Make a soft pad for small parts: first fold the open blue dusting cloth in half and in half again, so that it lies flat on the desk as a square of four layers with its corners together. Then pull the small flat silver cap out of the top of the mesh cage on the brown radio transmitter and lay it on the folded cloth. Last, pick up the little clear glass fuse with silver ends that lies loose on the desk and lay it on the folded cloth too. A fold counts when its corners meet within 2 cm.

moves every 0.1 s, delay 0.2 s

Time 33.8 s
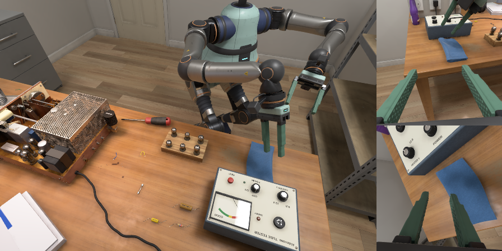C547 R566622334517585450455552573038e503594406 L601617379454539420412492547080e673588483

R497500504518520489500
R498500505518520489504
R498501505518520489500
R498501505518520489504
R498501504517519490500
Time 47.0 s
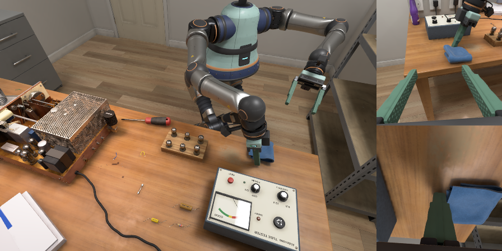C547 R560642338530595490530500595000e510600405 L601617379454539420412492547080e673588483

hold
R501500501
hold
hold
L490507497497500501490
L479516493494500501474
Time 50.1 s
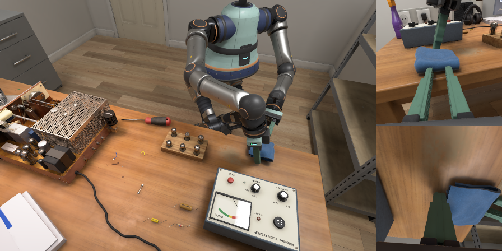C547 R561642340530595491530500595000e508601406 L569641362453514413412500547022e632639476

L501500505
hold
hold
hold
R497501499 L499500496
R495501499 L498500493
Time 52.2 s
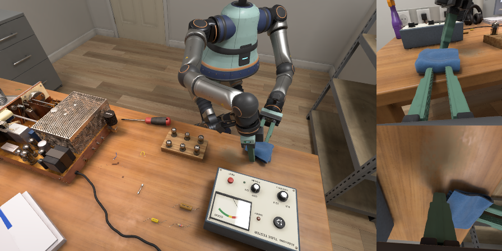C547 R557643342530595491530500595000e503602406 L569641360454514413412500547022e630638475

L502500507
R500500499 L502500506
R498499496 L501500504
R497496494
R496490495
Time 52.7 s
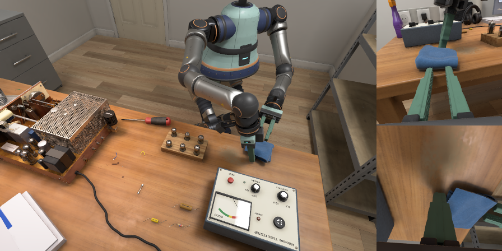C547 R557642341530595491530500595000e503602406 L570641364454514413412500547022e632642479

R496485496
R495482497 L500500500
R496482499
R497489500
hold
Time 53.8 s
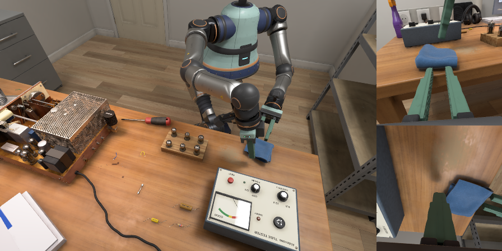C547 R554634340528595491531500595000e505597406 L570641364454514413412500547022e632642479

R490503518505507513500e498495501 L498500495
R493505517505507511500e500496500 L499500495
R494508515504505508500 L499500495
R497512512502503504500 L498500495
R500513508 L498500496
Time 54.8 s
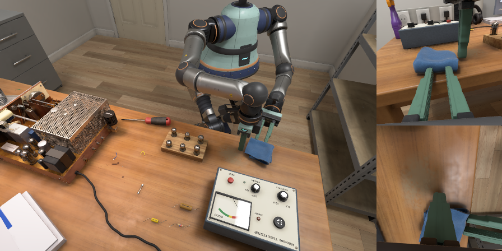C547 R549643353505600497544500590000e501600407 L568641360453514413412500547022e629638475

hold
R502499497
R504499494
R505499495
R504499496
R503500497
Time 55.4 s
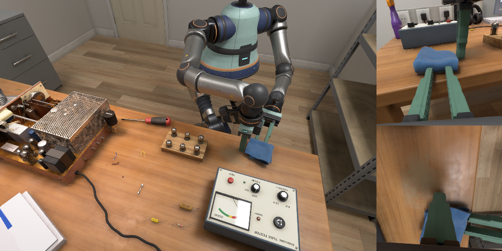C547 R550643352505600497544500590000e502600406 L568641360454514413412500547022e629638475

R504500497
R504500497
R504500497
R504500497
R504500498
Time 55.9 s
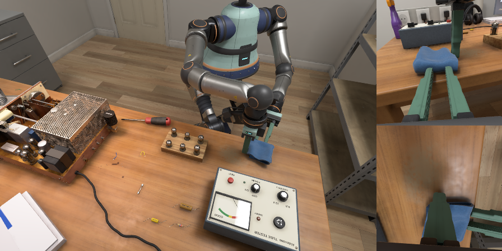C547 R552642350505600497544500590000e506599406 L568641360454514413412500547022e629638475

hold
hold
R497499502
R494499504
R493499505
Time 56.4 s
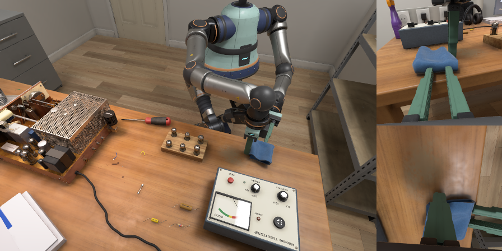C547 R554642349505600497544500590000e508599405 L568641360454514413412500547022e629638475

R495499505
R497499503
hold
R500500500
hold
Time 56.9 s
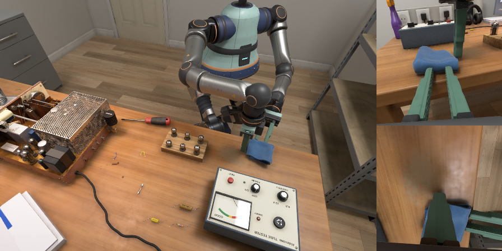C547 R551642351505600497544500590000e503600406 L568641360453514413412500547022e629638475

R500498500 L501500501
R497489501 L504499508
R494479502500499501500 L508498515
R489471503500498502500 L511497517
R484466504500495503500 L513495516500500500515
R474462506499488507500e488473502 L519490516502501499500e508505507
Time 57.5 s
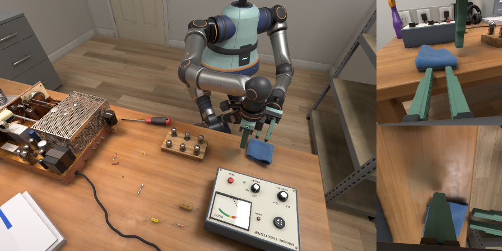C547 R549635352504600497543501590000e503598406 L570640364454514413412500547022e631641478

R465459508498481512510e481464505 L528483515505501497528e535489505
R457462509498479513506e476464509 L533478515506501497500e549476500
R451467508499479513509e472468512 L537477513507501496526
R443473506499482511500e465472517 L537474514507502496500
R440481504499485509509e462477521 L536476513507502497518
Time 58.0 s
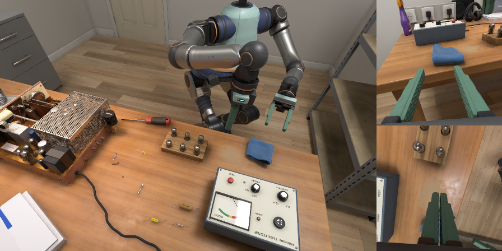C547 R531615356488599493514508599003e495583408 L585632373453522414412500548057e646639482

R438487503499486509500e463483522 L531480511506501497500
R437489503499487509507e464495522 L523484508504501497500
R437490503499487508500 L512491504
R435490502499487508507 L505497501
R437489502499487508500
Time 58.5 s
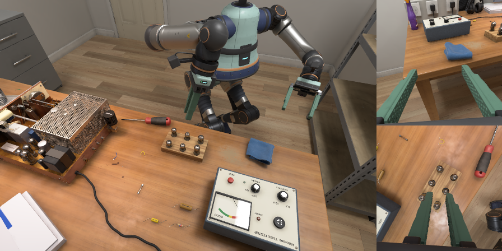C547 R497605358474595485484511598023e475573419 L601621378453533418413500550080e663626485

R437489503499487509507
R437491504499487509500
R436492505498487509503
R437493506498488508500
R438495507499489507500
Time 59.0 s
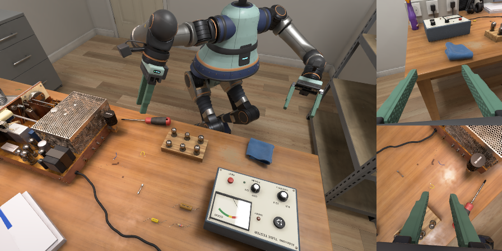C547 R462600360465590476459508591040e459579431 L601621379453534419414500550080e664625485

R440497509500491506500
R440499511499492505500
R442500512499492505500
R443501512499493506500
R444501512499493505500
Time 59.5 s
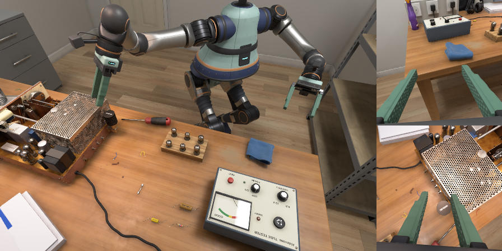C547 R428598365461586467442505581040e450589441 L601621379453534419414500550080e664625485

R448501512499493505500
R458501510500495504500
R470501507500496503500
R485500502
R495500500
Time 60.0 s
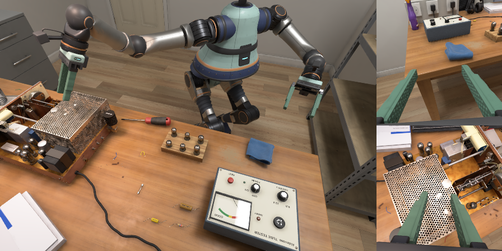C547 R401599372459583462433500574040e447593447 L601621379453534419414500550080e664625485

hold
hold
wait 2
R494504496500500500497
R488508491500500500496
R486511488
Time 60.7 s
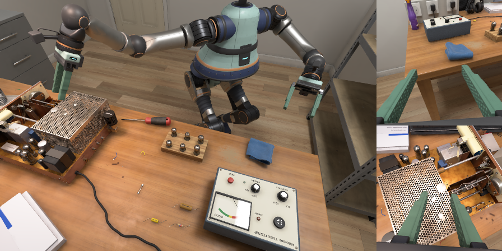C547 R398599372458582461432500573040e447593447 L601621379453534418414500550080e664625485

R487512489499501501500
R490513492
R494513495500500500500
R497508498
hold
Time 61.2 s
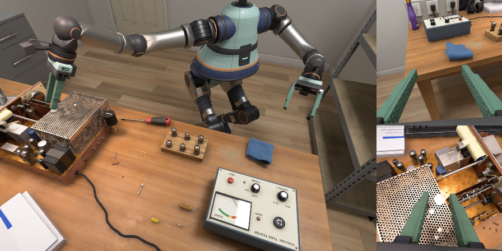C547 R392605367457581461432500574036e448591444 L601621379453534418414500550080e664625485

hold
hold
R500502500
R500504500
R500505500
R500505500
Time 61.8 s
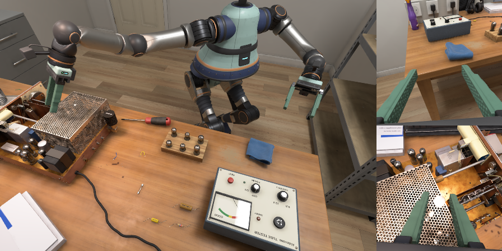C547 R391607366458582461432500574036e448591444 L601621379453534418414500550080e664625485

R500505500
R500506500
R500500500
hold
hold
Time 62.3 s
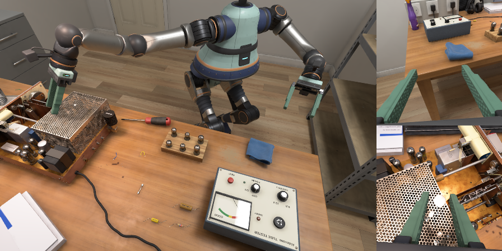C547 R391609366457581461432499573037e448592446 L601621379453533418414500550080e664625485

hold
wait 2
R500501500
R500501500500500500491
hold
hold
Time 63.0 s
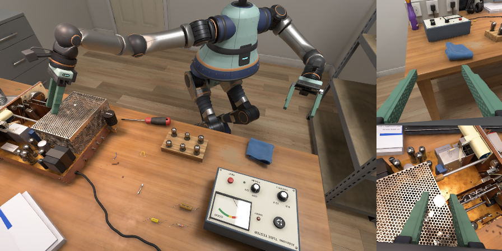C547 R391609366457582461432500574036e448592445 L601621379453534418414500550080e664625485

hold
R500502499500500500472
hold
hold
hold
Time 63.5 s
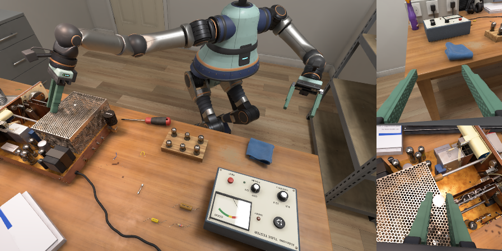C547 R391609367457582461432499574022e448592445 L601621379453534418414500550080e664625485

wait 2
R501500499
hold
R501498498
R501496498
R501495498
R501493499
R501493499
R502493501
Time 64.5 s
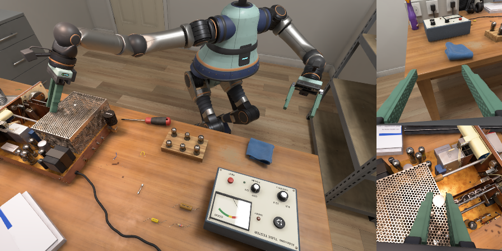C547 R391608367457582462432499574022e448591445 L601621379453534418414500550080e664625485

R509491504
R520488506
R533488505500498500500
R544492503500496499500
R553497499500493499500
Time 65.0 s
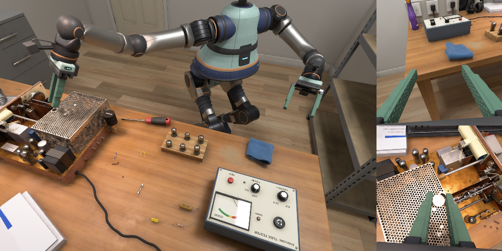C547 R396603368457581461432500574022e448592446 L601621379453534418414500550080e664625485

R560502496501491499500
R564505495501490499500
R563505495501490499500
R564504494501489499500
R564505493501489499500
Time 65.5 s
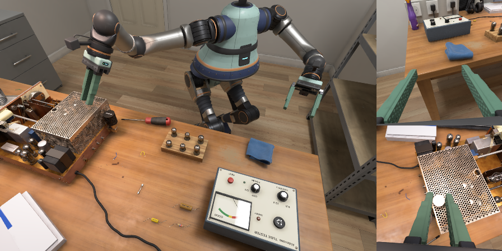C547 R425601367462581455423500564022e446596450 L601621379453534419414500550080e664625485

R564505493500489499500
R564504494500489499500
R563504494501490499500
R562505494501490499500
R562506495500490499500
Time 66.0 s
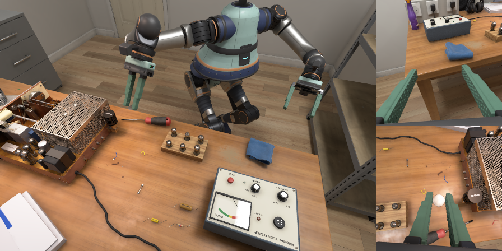C547 R460603363472582449412500548022e447593447 L601621379453534418414500550080e664625485

R560507495500491499500
R560508495500491499500e516484480
R559509495500492500500e518481479
R556508496500493500500
R557509496500492500500
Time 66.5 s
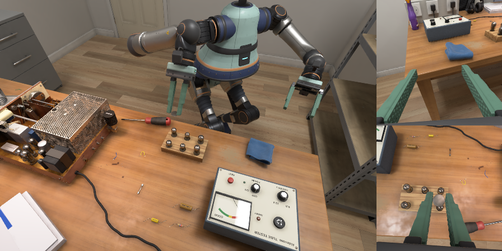C547 R494607360482582446405500531022e454586435 L601621378453534418413500550080e664625485

R558510496500492499500
R558510496500493499500
R557510496500493499500
R558510497500492500500e535489479
R556510496499492500500e535490482
